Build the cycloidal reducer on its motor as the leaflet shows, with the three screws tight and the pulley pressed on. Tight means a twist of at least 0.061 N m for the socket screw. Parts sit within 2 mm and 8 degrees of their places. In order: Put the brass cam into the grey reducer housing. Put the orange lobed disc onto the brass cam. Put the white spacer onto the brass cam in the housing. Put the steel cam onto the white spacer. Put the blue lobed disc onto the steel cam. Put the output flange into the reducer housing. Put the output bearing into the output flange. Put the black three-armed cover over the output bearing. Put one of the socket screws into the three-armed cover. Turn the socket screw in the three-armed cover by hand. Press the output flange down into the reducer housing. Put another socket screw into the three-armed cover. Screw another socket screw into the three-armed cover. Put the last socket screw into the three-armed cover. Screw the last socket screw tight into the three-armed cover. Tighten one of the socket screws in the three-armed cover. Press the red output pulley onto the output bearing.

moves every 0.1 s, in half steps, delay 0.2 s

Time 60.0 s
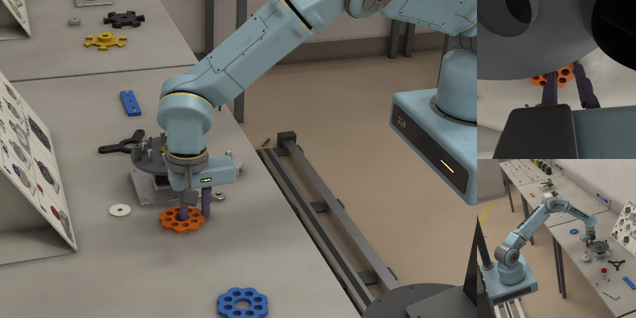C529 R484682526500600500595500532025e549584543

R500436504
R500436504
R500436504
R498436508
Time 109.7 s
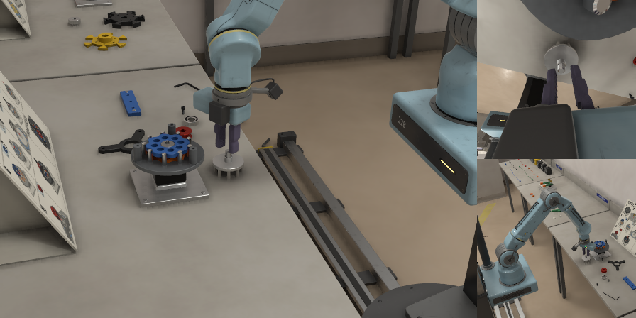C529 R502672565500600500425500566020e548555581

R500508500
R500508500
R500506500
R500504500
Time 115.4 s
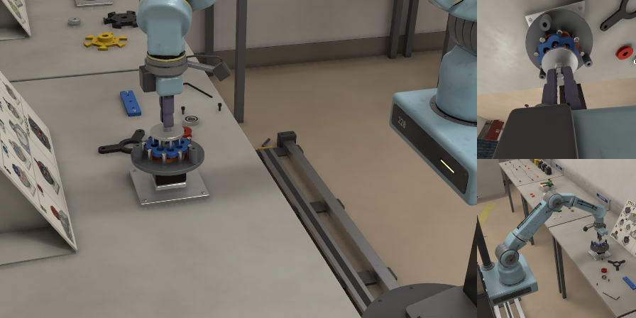C529 R475653552500600499468501595010e544563573

R502504502
R500506502
hold
R500500500
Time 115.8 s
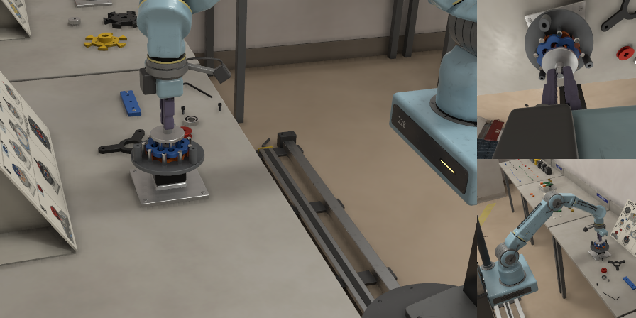C529 R475654552500600499468501595010e543564573

hold
hold
R500500500
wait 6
R500500498
R500502498
R500504498
R500504500
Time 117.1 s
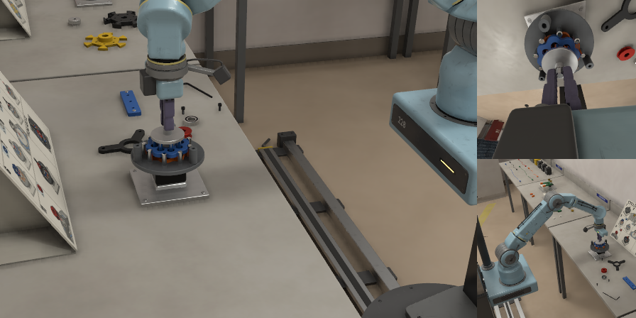C529 R475655552500600499468501595010e543564572

R500504500
R500504500
R500504500
R500504500
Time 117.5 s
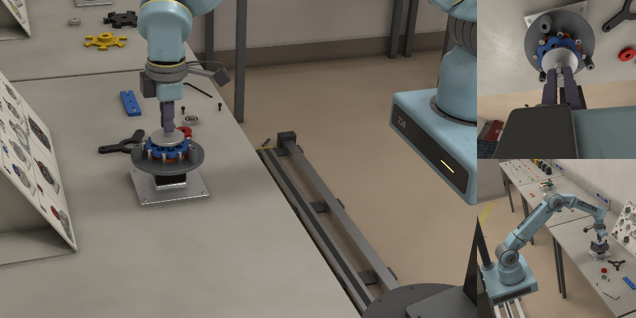C529 R475656552500600499468501595010e543565572

R500504500
R500504500
R500504500
hold
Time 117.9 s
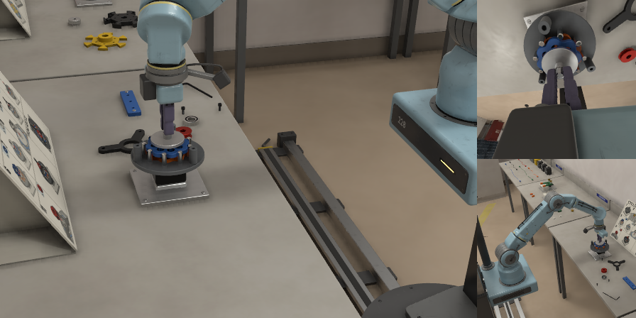C529 R475657552500600499468501595010e543565572

R500502500
R500504500
R500504500
R500504500
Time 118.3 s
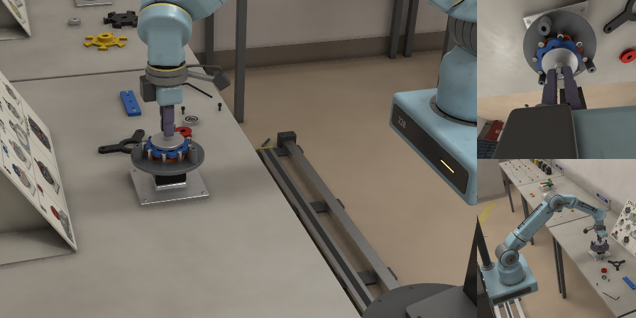C529 R475658552500600499468501595010e542565572

hold
R500500500
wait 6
R500500502
hold
hold
hold
R500500500502500500514
R500500500502500500508
hold
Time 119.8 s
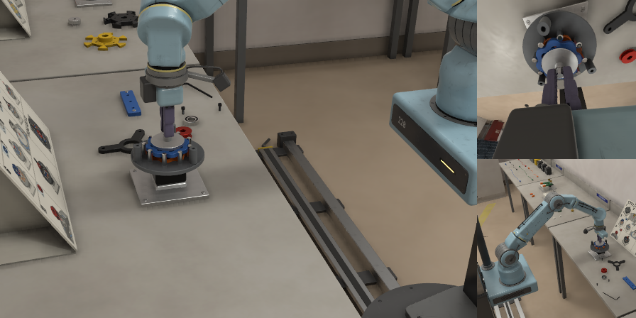C529 R475658552500600499468501595010e542566572

hold
hold
R500500500
R500500498
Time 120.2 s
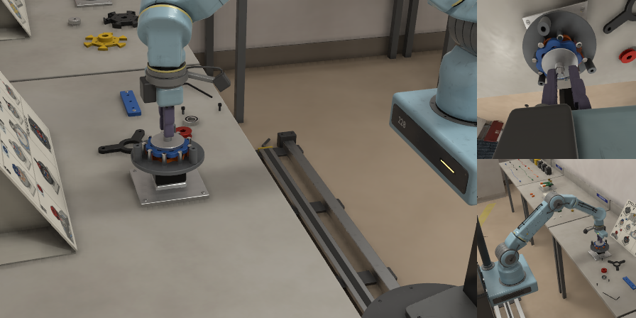C529 R475658552500600500468500595018e542566572

R500494498
R500486498500500500507
R500474500
R500466500
R502474500
hold
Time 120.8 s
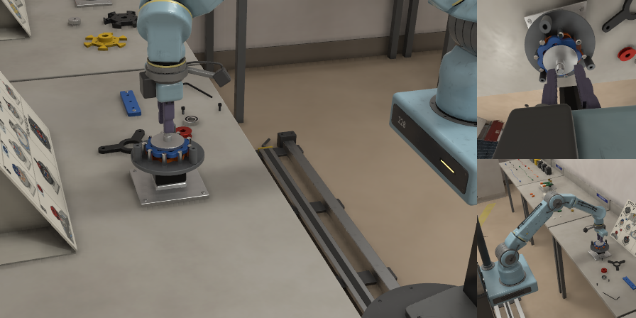C529 R475655552500600500468500595026e543564572

R500498498
hold
R500500502500500500514
R501502522500506500500
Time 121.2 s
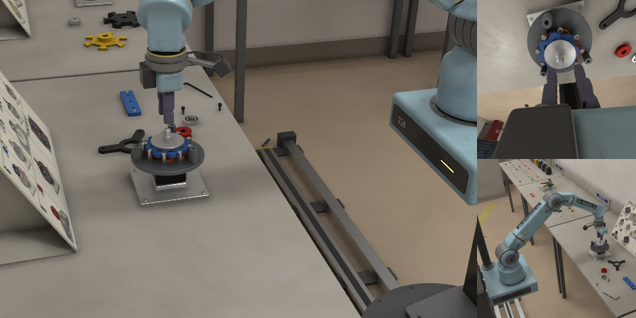C529 R475651551500600500468500595025e544563572

R501504546500512500500
R502504560500514500500
R502502562500514500500
R500500562500514500500
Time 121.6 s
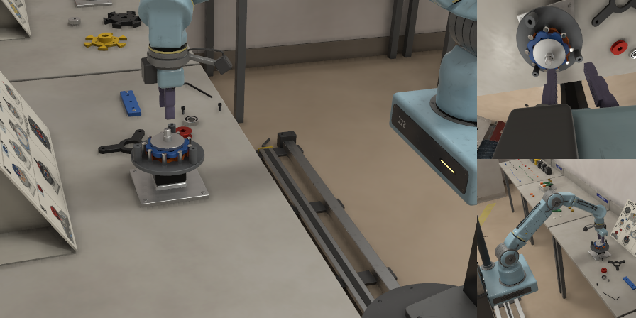C529 R475652558500600500474500596039e545562574

R500500562500516500500
R504512564500520500500
R508522569500524500500
R509526573500526500500
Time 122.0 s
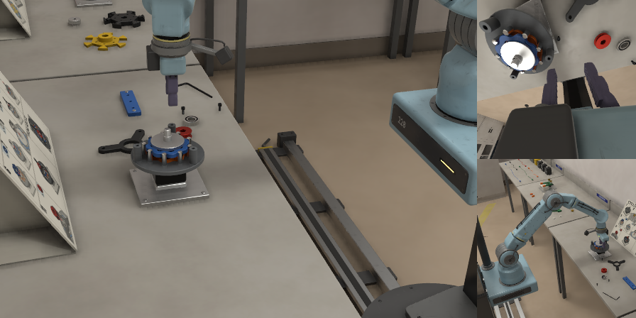C529 R476653574500600500488500599039e545558582

R509528575500526500500
R507526573500526500500
R508524571500528500500
R509524573500528500500
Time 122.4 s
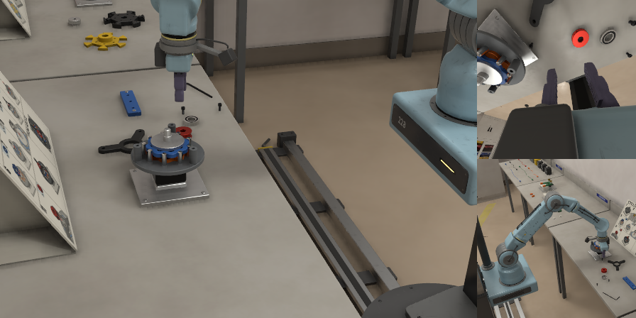C529 R478659590500600500508500600039e543558589

R509526573500526500500
R505536554500518500500
R502546536
R498550528
